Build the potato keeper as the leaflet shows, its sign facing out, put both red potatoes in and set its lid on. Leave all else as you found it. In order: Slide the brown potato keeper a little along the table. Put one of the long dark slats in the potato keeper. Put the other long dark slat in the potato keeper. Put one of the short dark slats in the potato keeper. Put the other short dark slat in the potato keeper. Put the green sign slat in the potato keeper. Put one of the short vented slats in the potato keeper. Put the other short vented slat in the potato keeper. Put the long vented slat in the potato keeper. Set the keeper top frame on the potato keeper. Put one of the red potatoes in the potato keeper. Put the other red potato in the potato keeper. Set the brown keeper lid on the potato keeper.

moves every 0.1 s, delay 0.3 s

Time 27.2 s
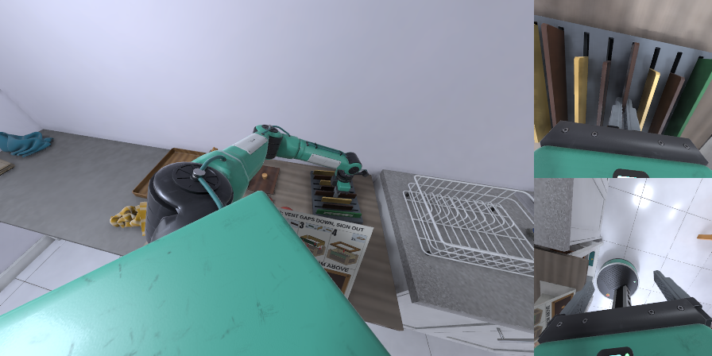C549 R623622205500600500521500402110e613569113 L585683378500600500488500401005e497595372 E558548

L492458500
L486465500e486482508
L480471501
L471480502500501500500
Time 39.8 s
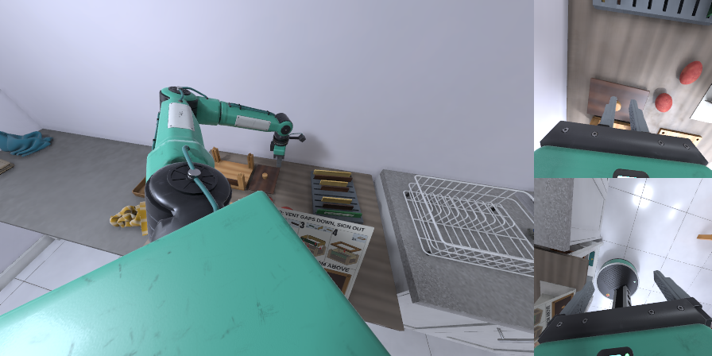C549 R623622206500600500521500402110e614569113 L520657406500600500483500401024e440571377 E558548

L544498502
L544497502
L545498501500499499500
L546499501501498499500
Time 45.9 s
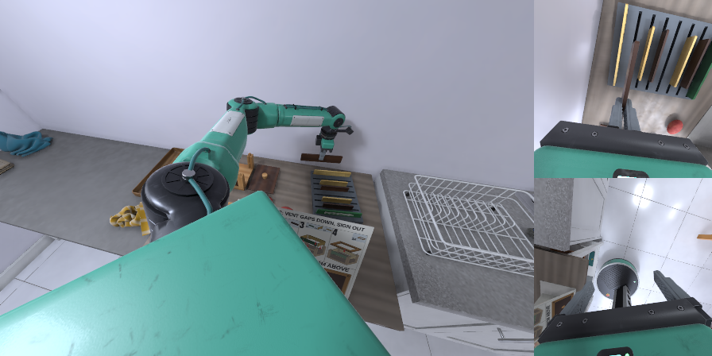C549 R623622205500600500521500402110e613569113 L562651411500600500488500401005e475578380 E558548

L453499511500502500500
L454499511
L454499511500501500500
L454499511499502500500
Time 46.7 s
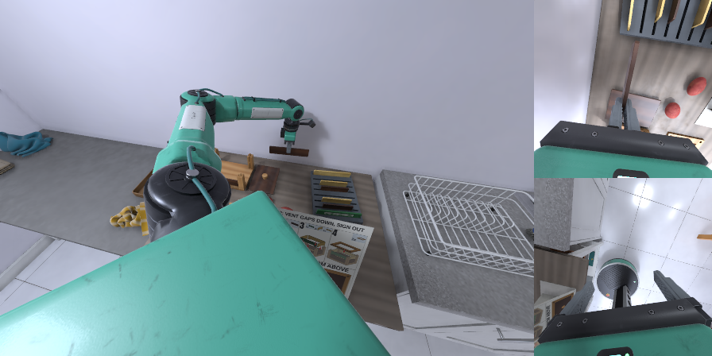C549 R623622205500600500521500402110e614569113 L525650421501600500483500401005e446573378 E558548

L454500510
L454501510500501500500
L453500510500502500500
L453499510
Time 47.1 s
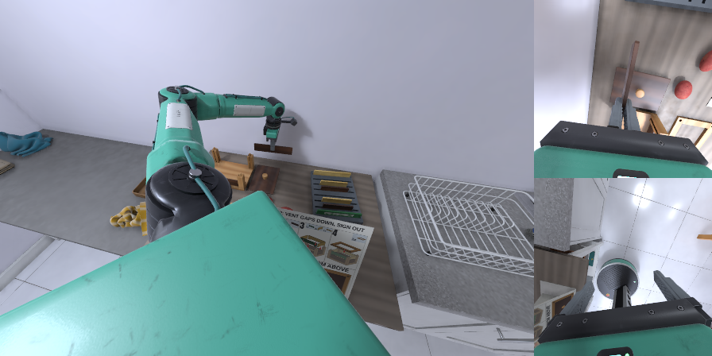C549 R623622205500600500521500402110e614569113 L505650426500600500480500402005e433569374 E558548

L453499510501501500500
L454499510501502500500
L455498510500502500500
L455498509
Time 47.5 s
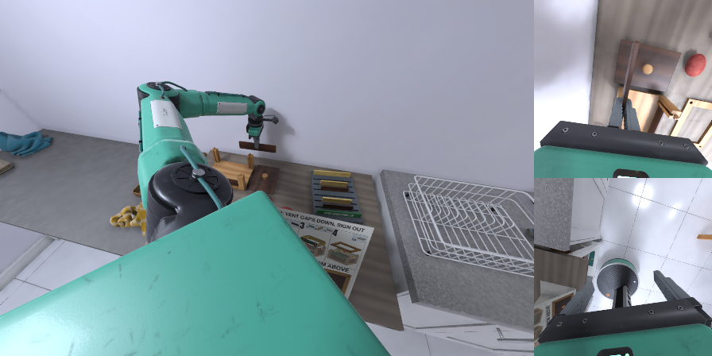C549 R623622206500600500521500402110e614569113 L483651431500600500478500402005e421563369 E558548

L455498510500501500500e488497493
L457499510500502500500
L464502508
L474506506501501501500
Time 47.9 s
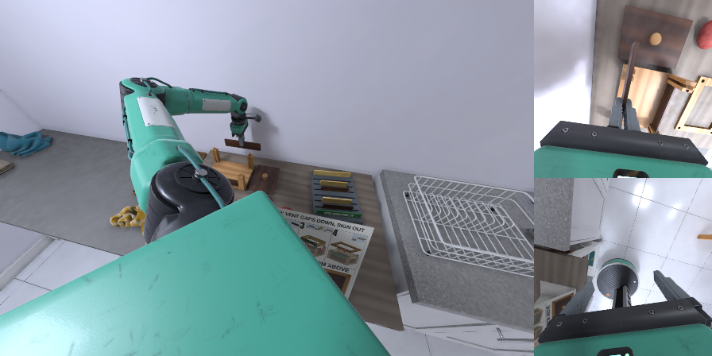C549 R623622206500600500521500402110e614569113 L463650436501600500476500403005e415560365 E558548

L486511502
L496513499
L500508498
hold
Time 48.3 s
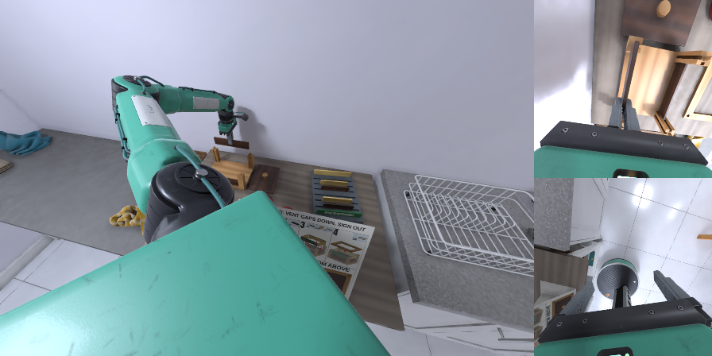C549 R623621206500600500521500402110e614569113 L452652440500600500474500403005e413558364 E558548

hold
L499498499
hold
hold
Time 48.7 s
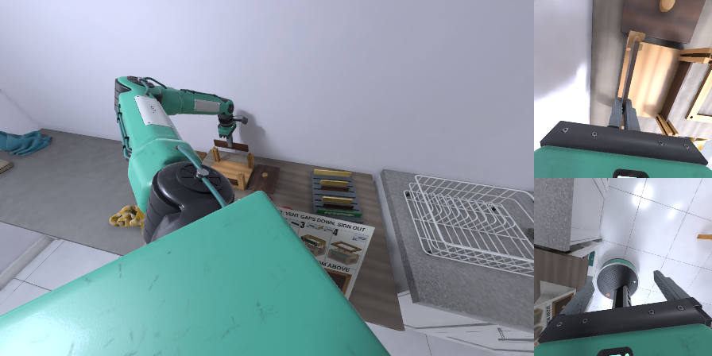C549 R623621206500600500521500402110e614569113 L452655439500600500474500403005e414559364 E558548

hold
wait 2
L501501495500500499500
L502503493
L501504495
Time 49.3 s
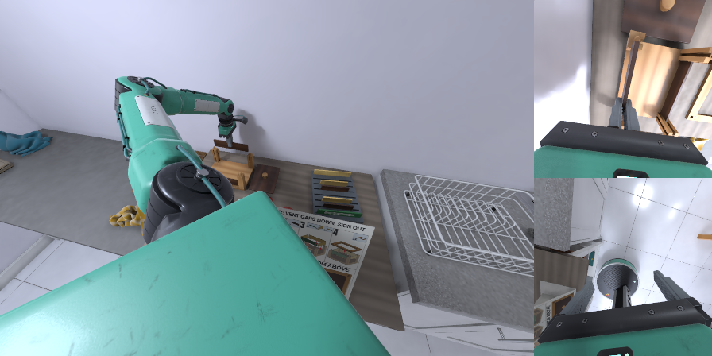C549 R623621206500600500521500402110e614569113 L452655440500600500474500403005e414559364 E558548

L500504497499500500500
L500504498
L500503499
hold
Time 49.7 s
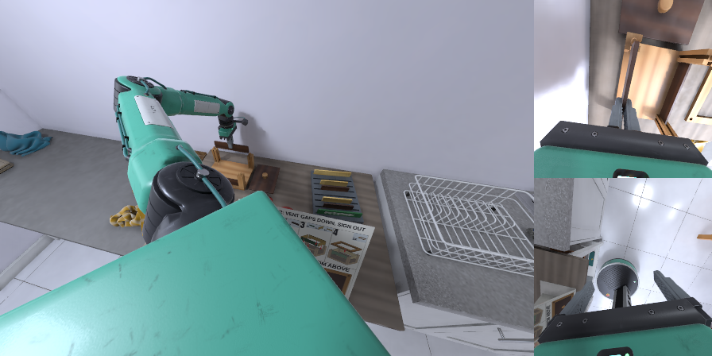C549 R623621206500600500521500402110e614569113 L452657438501600500474500403005e414559364 E558548

hold
hold
hold
hold
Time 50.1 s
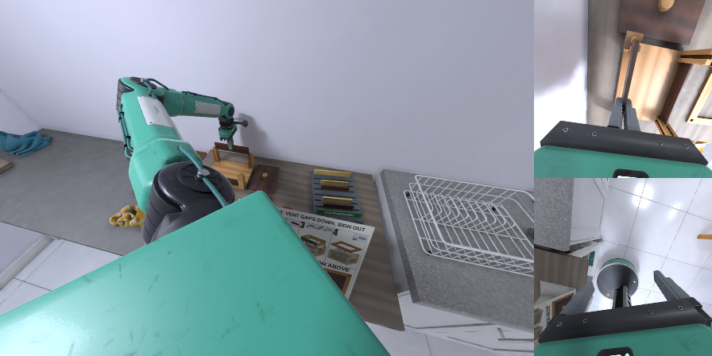C549 R623621206500600500521500402110e614569113 L452658438501600499474499403005e415560365 E558548

L500498498
L501498498
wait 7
L500500499501499500500
L499501499
hold
L499499498501500500500
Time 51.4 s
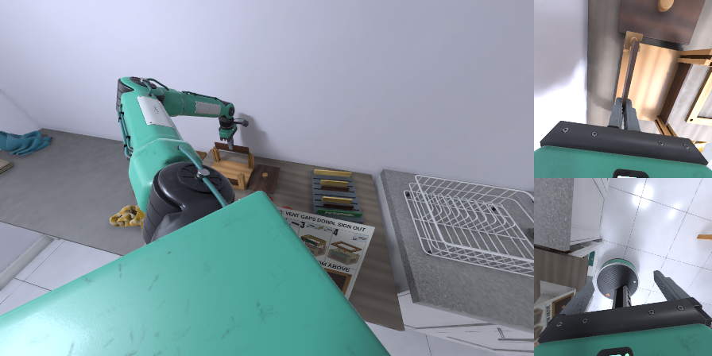C549 R623621206500600500521500402110e614569113 L452658438500600499474499403005e415560365 E558548

hold
hold
hold
hold
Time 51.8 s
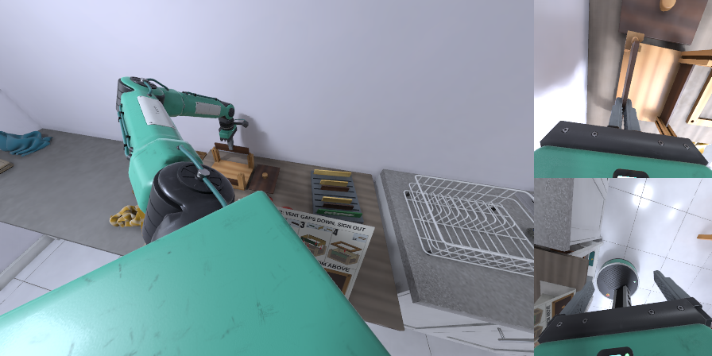C549 R623621206500600500521500402110e614569113 L452659438500600501475501403005e414559364 E558548

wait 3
L499499500
L499499500499500500500
hold
hold
L499498499
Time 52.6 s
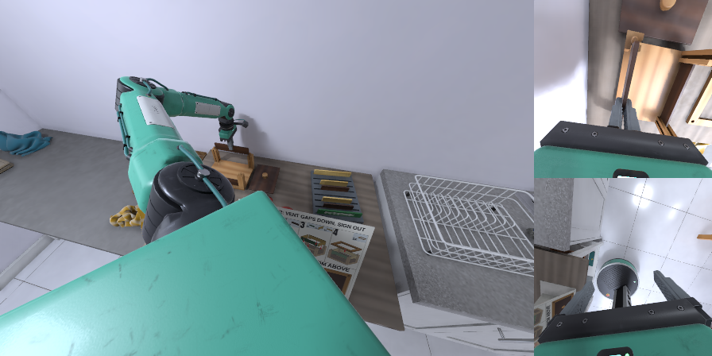C549 R623621206500600500521500402110e614569113 L452659438500600500475500403005e415560365 E558548

hold
hold
hold
hold
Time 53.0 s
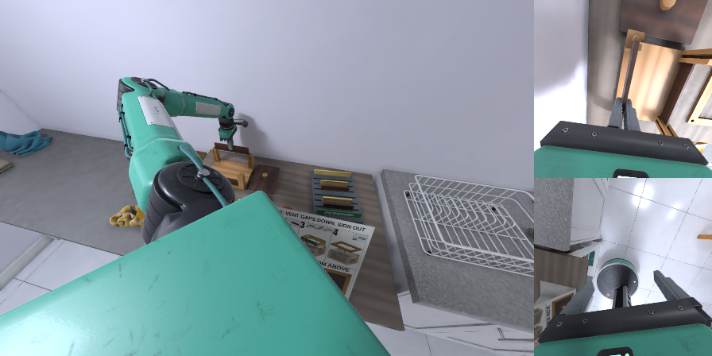C549 R623621206500600500521500402110e614569113 L452659438500600500475500403005e415560365 E558548

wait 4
L500499498502500500500
L500499498503500500500
L500500498
hold
L500501499
L499502499
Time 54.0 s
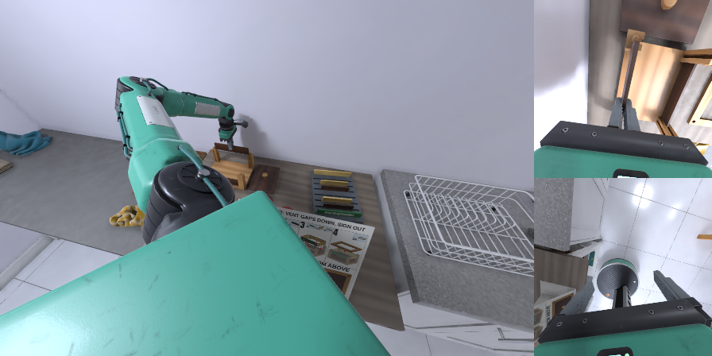C549 R623621206500600500521500402110e614569113 L452659438500600502475502403005e414559364 E558548

L499503499
L499503498
hold
hold
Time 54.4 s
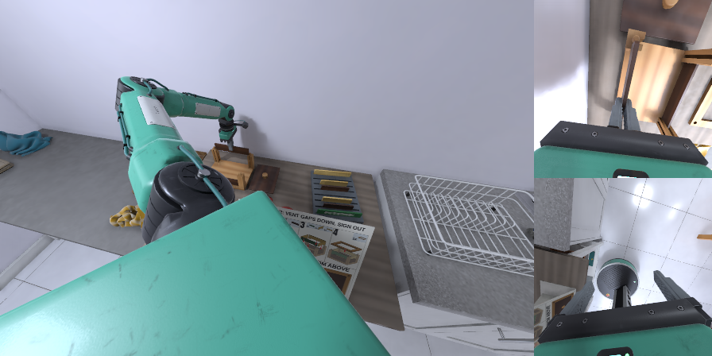C549 R623621206500600500521500402110e614569113 L452661438500600502475502403005e415560365 E558548

hold
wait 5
L500502499499500500500
L500506499498500500500
L500511499
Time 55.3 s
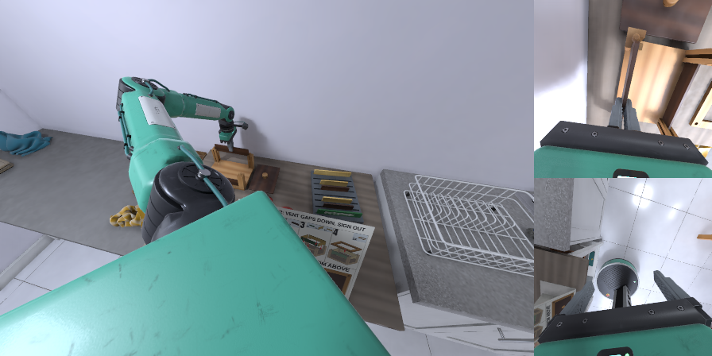C549 R623621206500600500521500402110e614569113 L452662438500600502475502403005e415560365 E558548

L500515500
L501516499
L500516498
L500517498
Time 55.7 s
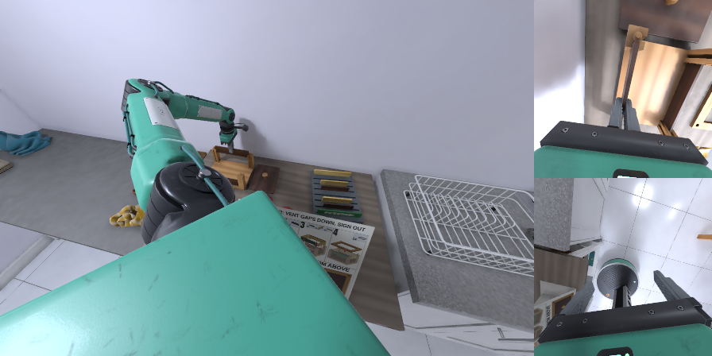C549 R623621206500600500521500402110e614569113 L452667438500600500475500403005e418562367 E558548

L500516498
L500515499
L500515499
L500513498
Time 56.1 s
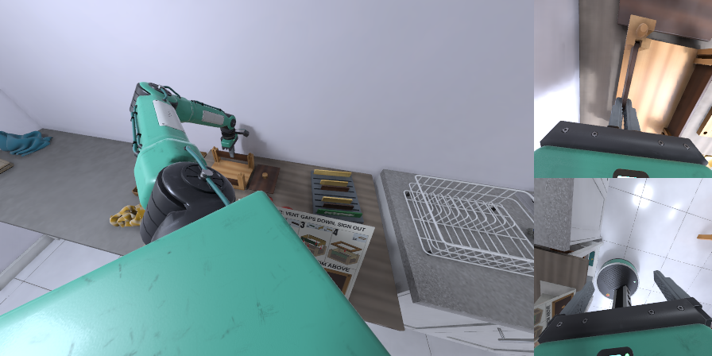C549 R623621206500600500521500402110e614569113 L452673438500600500475500403005e420564368 E558548

L500510499e509503504
L500507498
L500505498
L500503498
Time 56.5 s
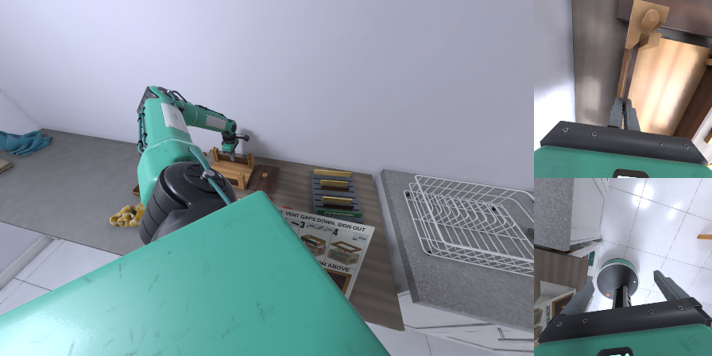C549 R623622206500600500521500402110e614569113 L452681438500600500475500403005e424568370 E558548

hold
hold
hold
hold
hold
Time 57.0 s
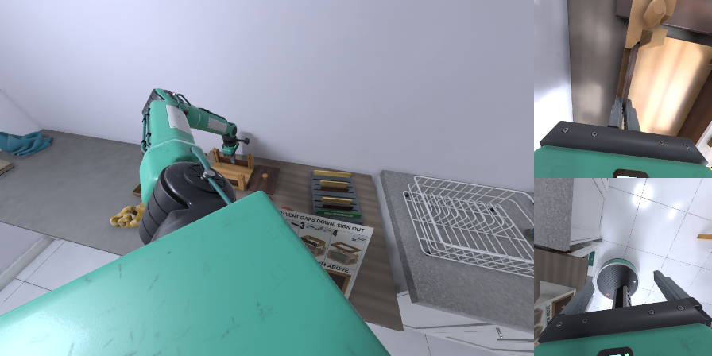C549 R623623206500600500521500402110e614569113 L452684438500600500475500403005e425570371 E558548

hold
hold
L500499499500500500519
hold
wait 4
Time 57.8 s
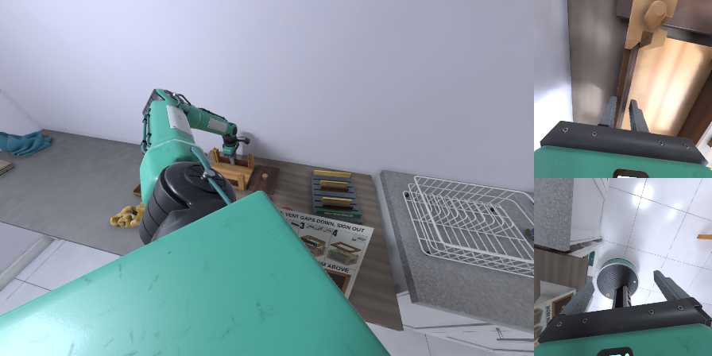C549 R623623206500600500521500402110e614569113 L452684438500600500475500403024e425570371 E558548

L499488498
L499477498
L499464498
L500455498e479485489
L502452498
L506456497
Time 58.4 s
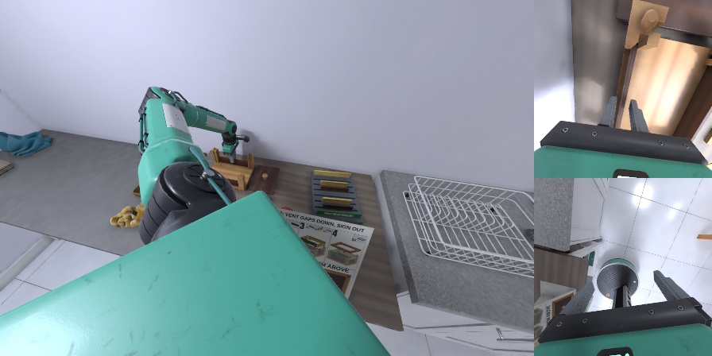C549 R623623205500600500521500402110e614569112 L452679438500600500475500403024e423567369 E558548

L518469493500499500500
L530484487
L540494484500499500500
L544498482500498500500
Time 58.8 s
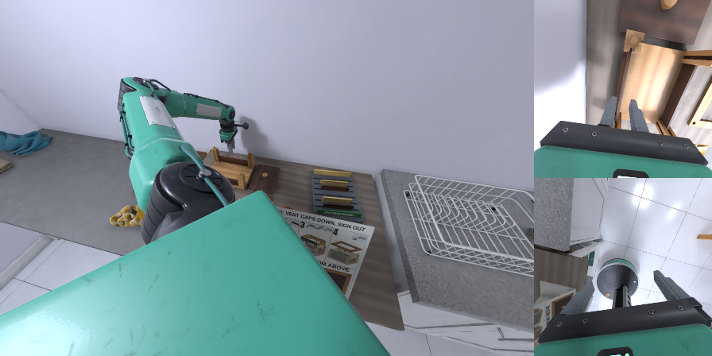C549 R623621206500600500521500402110e614569113 L454657437500600501475501403024e414559365 E558548

L546500481
L545500481500498500500
L545499481
L545499482500499499500
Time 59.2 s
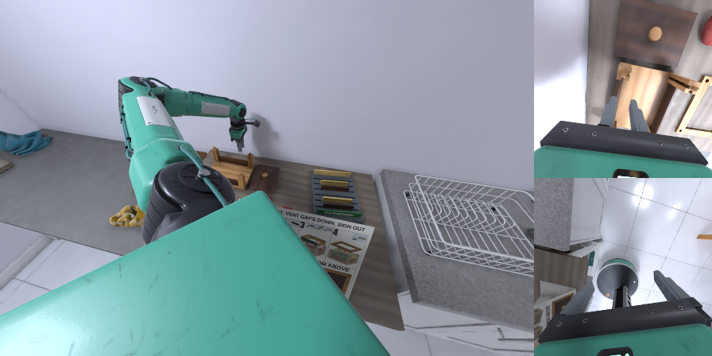C549 R623622206500600500521500402110e614569113 L471655430499600501477500403024e417561366 E558548

L545500482500499499500e521509511
L545501481500498500500
L544500481
L543500481500499500500e525510511
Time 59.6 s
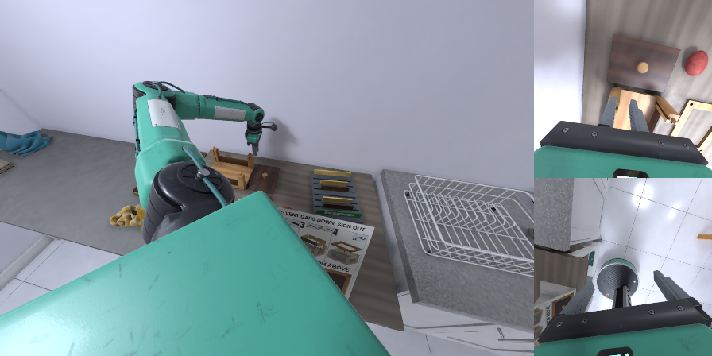C549 R623622206500600500521500402110e614569113 L491656423500600501479501402024e424565370 E558548

L543499481500498499500
L544498481
L544500481500499500500
L546500482500498500500e535510510
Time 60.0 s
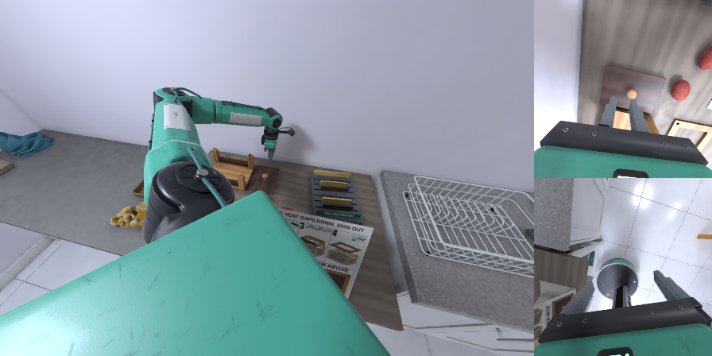C549 R623623206500600500521500402110e614569113 L507658416499600501481500402024e431570374 E558548

L546500482
L545499482500499500500
L544499481500499500500
L544498481500498499500
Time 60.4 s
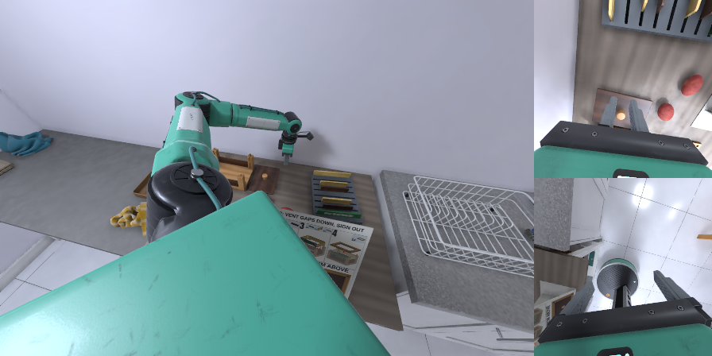C549 R623623206500600500521500402110e614569113 L530658408500600500484500401024e448575378 E558548

L543498482e539507504
L544499482500499500500
L544499482500498500500
L543501482
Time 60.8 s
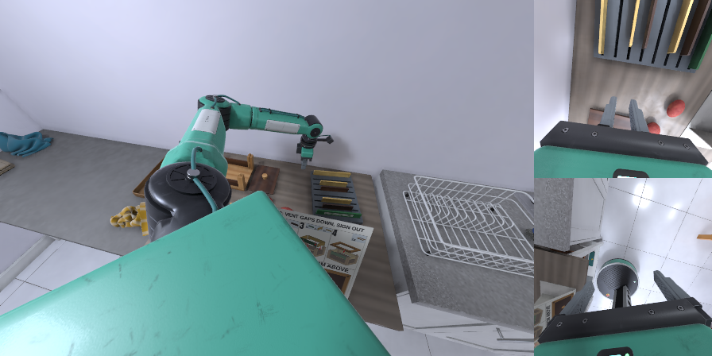C549 R623623205500600500521500402110e613569113 L547658401500600500486500401024e459578380 E558548

L540509484
L538516486
L536522488500499500500
L534526490e541514488
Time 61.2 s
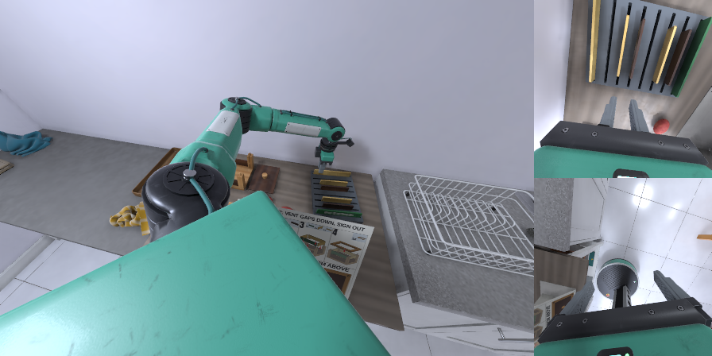C549 R623622205500600500521500402110e613569113 L568657392500600500488500401024e480581379 E558548

L525529493
L514528496
L504523499501500499500
L500517501
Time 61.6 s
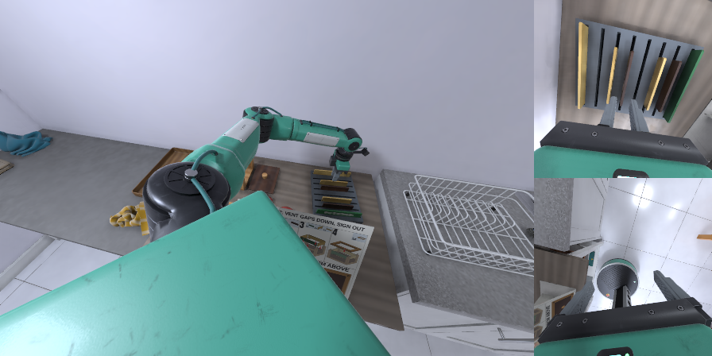C549 R623622205500600500521500402110e613569113 L583668388499600500489499401024e496588375 E558548

L499509501
L499502500
hold
hold
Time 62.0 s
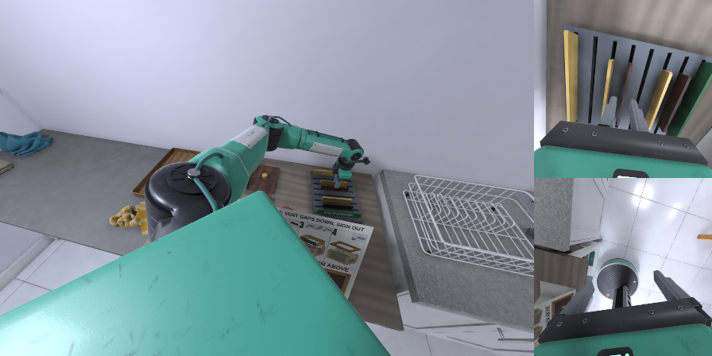C549 R623622205500600500521500402110e613569112 L586678388500600500489500401024e499592373 E558548

hold
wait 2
L498499500
hold
hold
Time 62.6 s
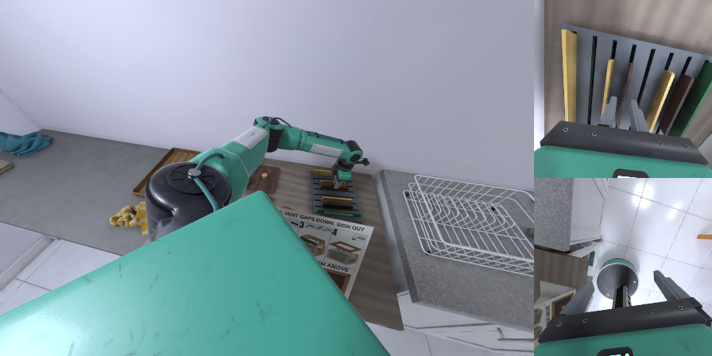C549 R623622205500600500521500402110e613569113 L586678388500600500489500401024e499592373 E558548

L499500500
hold
hold
hold
hold
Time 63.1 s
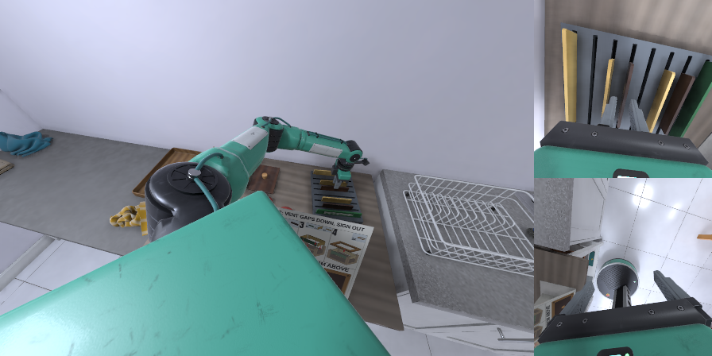C549 R623622205500600500521500402110e613569113 L586678388500600500489500401024e498592373 E558548

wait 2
L499505498
L499512497500501500500
L500516497
L500515498
L499509499
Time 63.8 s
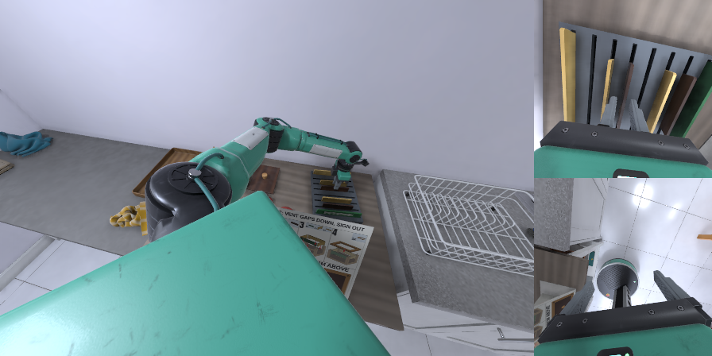C549 R623622205500600500521500402110e613569113 L586680387500600500489500401024e499592373 E558548

L499502499
hold
hold
L499499499499501500476
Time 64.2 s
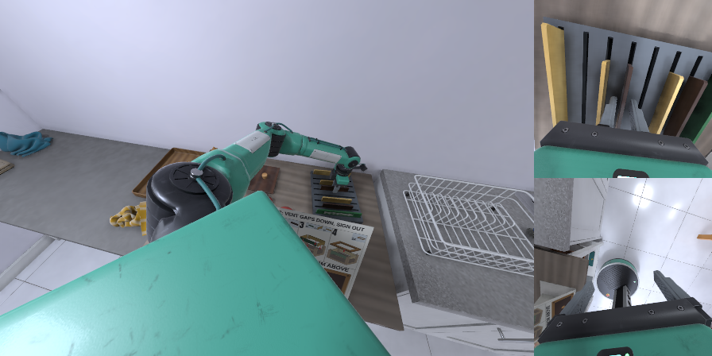C549 R623622205500600500521500402110e613569113 L586685387500600500488500401024e500596371 E558548

hold
L499499500500500500500
hold
hold
hold
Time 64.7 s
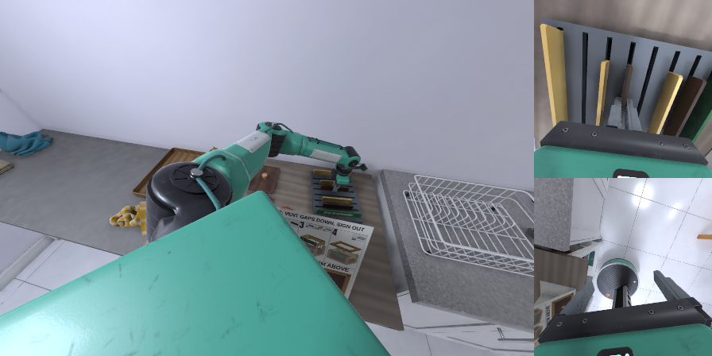C549 R623622205500600500521500402110e613569113 L586685387500600500487500401005e500596371 E558548

L498490499
L497478499e497488505
L496466499
L493459501
L484460504
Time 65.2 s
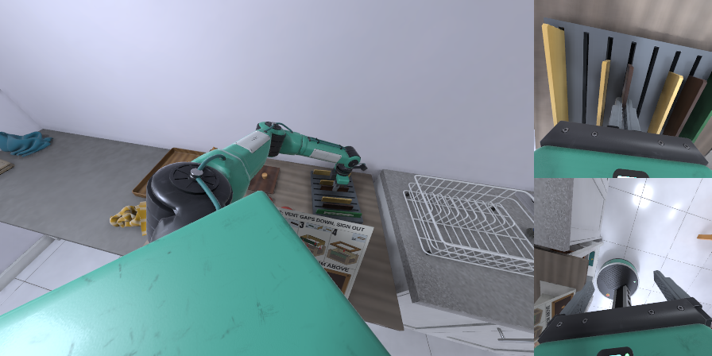C549 R623622205500600500521500402110e613569112 L586682387500600500488500401005e499593372 E558548

L475463506
L469466508
L466468510e468481509
L464473509
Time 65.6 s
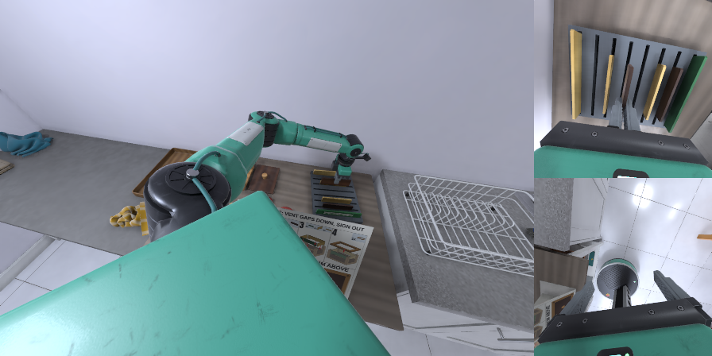C549 R623622205500600500521500402110e613569113 L581667388500600500488500401005e489586377 E558548

L462476508500499500500
L459483508500494500500
L457487510500489500500
L455493510499487500500
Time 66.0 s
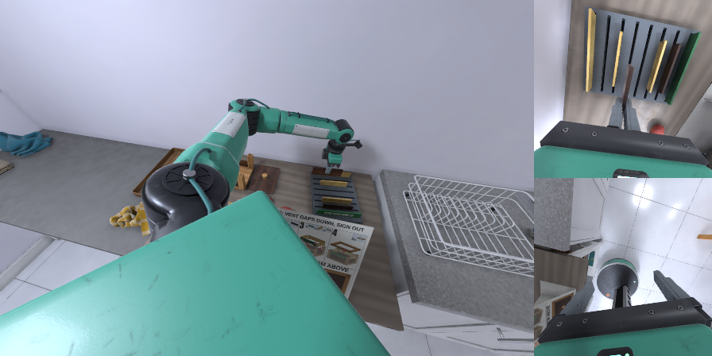C549 R623622205500600500521500402110e613569112 L567654392500600500488500401005e474578380 E558548

L454497510499487500500
L454500510500487500500
L454500510500487500500
L454501510500487501500
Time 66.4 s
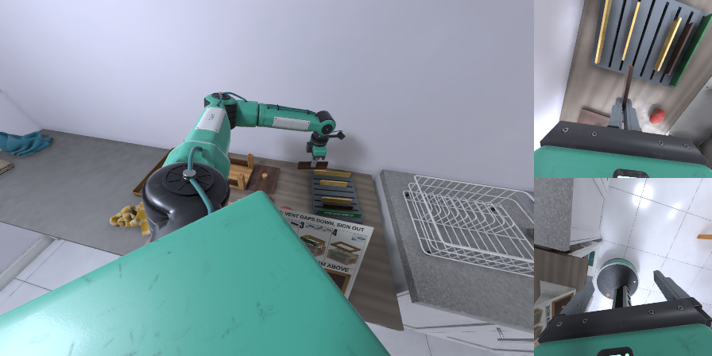C549 R623622205500600500521500402110e613569113 L551650396501600500501500400005e460576380 E558548

L453501510500487501500
L454500509500487500500
L454499509500487500500
L454499510500487500500
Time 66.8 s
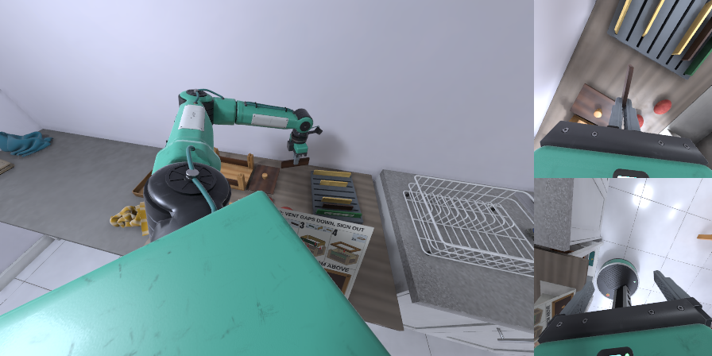C549 R623622205500600500521500402110e614569113 L529650401500600500523500403005e439571377 E558548

L454500510500487500500
L454499510500487500500
L454499509500487500500
L454499509500487500500
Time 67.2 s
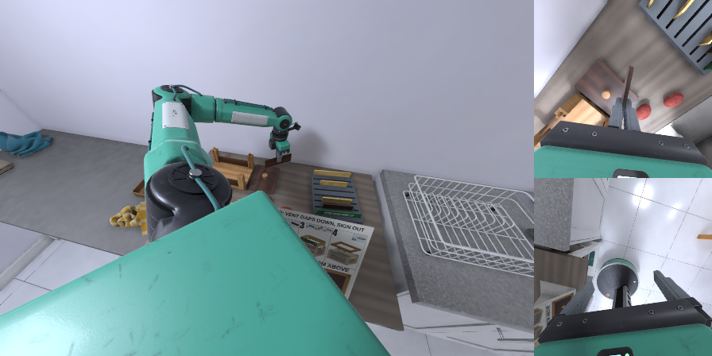C549 R623622206500600500521500402110e614569113 L511651405500600500539500408005e428567372 E558548

L453499509500487500500
L453499510500487500500e478491485
L454498511500487500500
L455498510500487500500
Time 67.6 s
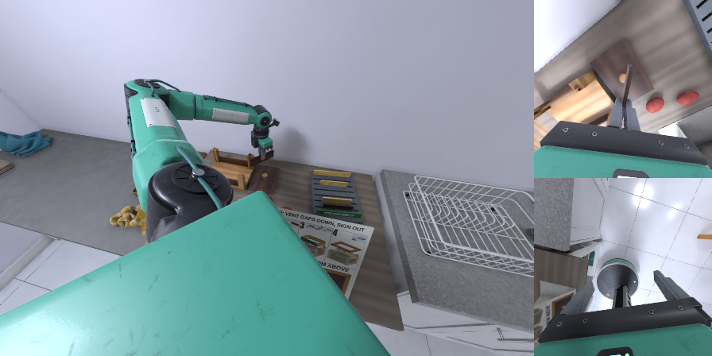C549 R623622206500600500521500402110e614569113 L489651410500600500559500419005e414559364 E558548

L454499510500487501500
L454499510500487500500
L454498509500487500500
L454498510501487500500e487495488
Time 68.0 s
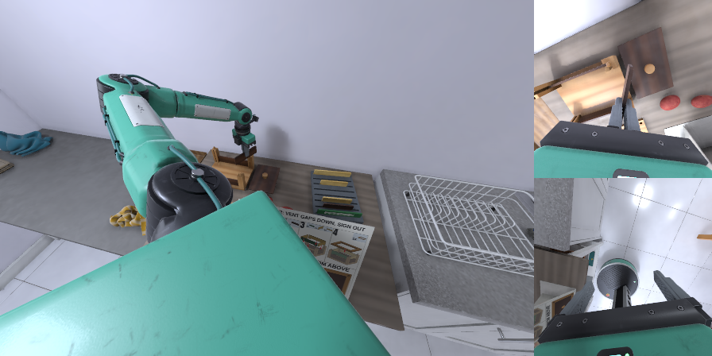C549 R623622206500600500521500402110e614569113 L472650415501600500572499430005e408556359 E558548

L454499511501487500500
L454499511500487500500
L454499511500487501500
L455498511500487501500
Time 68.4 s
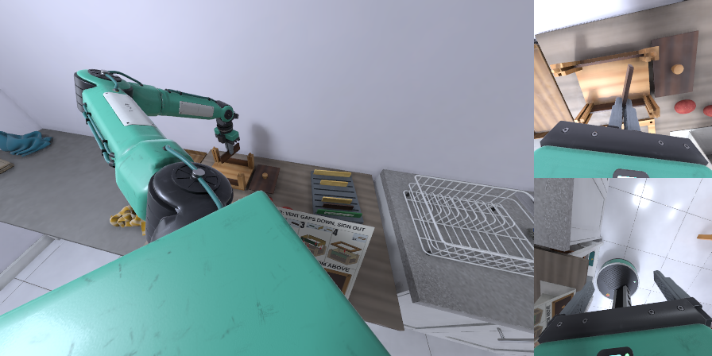C549 R623623206500600500521500402110e614569113 L450651420501600500585500448005e400553352 E558548

L456499509500487500500
L463503506501490500500
L473507504501493500500
L486510502500496500500
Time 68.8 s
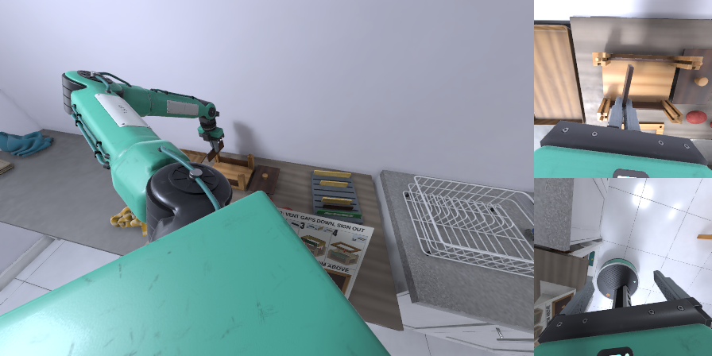C549 R623623206500600500521500402110e614569113 L430651426500600500594500466005e398551350 E558548

L496511500
L501507499
hold
hold
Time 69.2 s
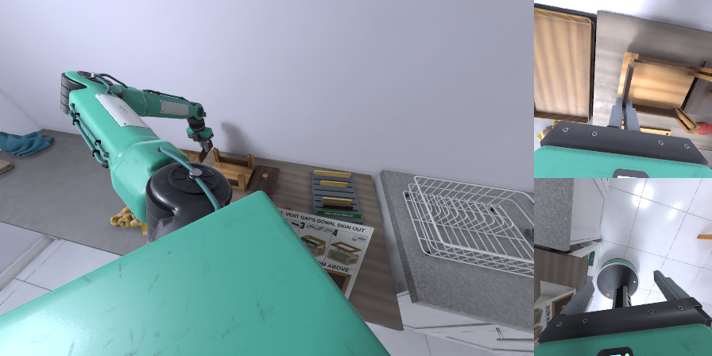C549 R623623206500600500521500402110e615569113 L421655428501600500597499475005e399553351 E558548

hold
hold
L500499499
L501499499
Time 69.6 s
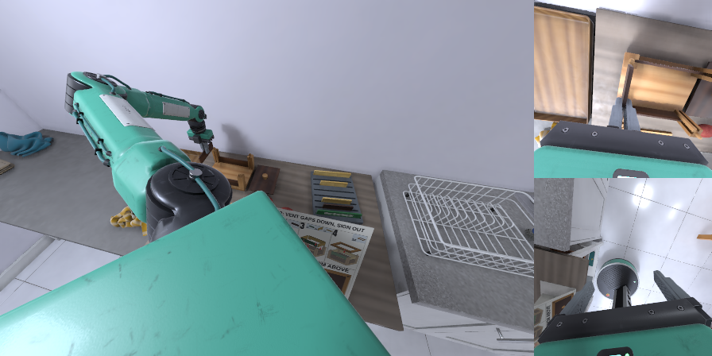C549 R623623206500600500521500402110e614569113 L421657428500600500597500474005e399553351 E558548

L501499498
hold
hold
hold
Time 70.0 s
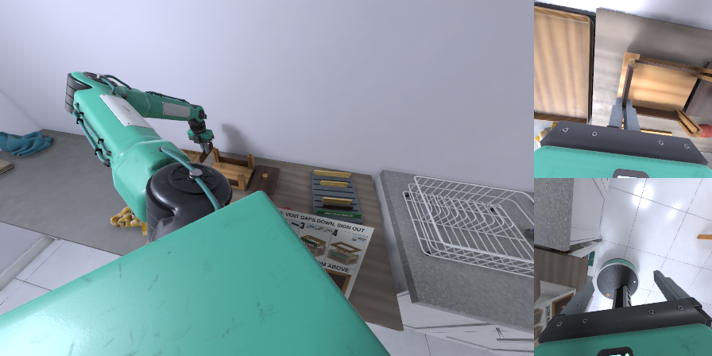C549 R623623206500600500521500402110e614569113 L421657428500600500597500474005e399553351 E558548

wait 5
L501500498
L502503498
L501504498
L500504498
L500503498
